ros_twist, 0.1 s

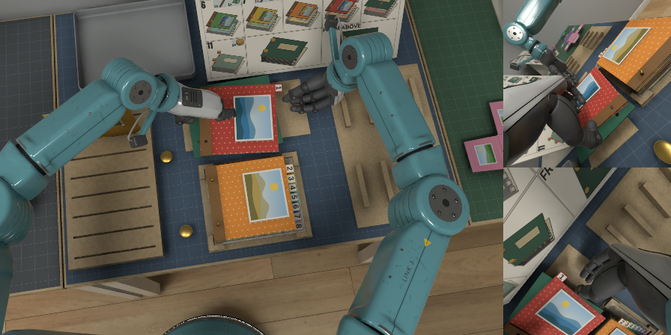R 619 -288 42, 4 84 -55, -4 -55 -84, 15, tips 15 31 124, 21 62 125, 4 62 125. L 590 -106 65, 12 -1 -99, 5 100 0, 23, tips 16 -20 106, 16 -74 107, 6 -44 74. Base. Camera 199 -143 979, 29 -4 -95, -14 -99 0

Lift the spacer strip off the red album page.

right_twist: {linear: {x: 0.096, y: 0.023, z: -0.016}, angular: {x: 0.00, y: 0.00, z: 0.00}}
right_gripper: {position: 0.015}
right_thumb: {thumb_x: 0.000, thumb_y: 0.000, thumb_z: 0.000}
right_index: {index_x: 0.000, index_y: 0.000, index_z: 0.000}
right_middle: {middle_x: 0.000, middle_y: 0.000, middle_z: 0.000}
left_twist: {linear: {x: 0.030, y: -0.007, z: -0.041}, angular: {x: 0.00, y: 0.00, z: 0.00}}
left_gripper: {position: 0.023}
left_thumb: {thumb_x: 0.000, thumb_y: 0.000, thumb_z: 0.000}
left_index: {index_x: 0.000, index_y: 0.000, index_z: 0.000}
left_middle: {middle_x: 0.000, middle_y: 0.000, middle_z: 0.000}
cmd_vel: {linear: {x: 0.000, y: 0.000}, angular: {z: 0.00}}
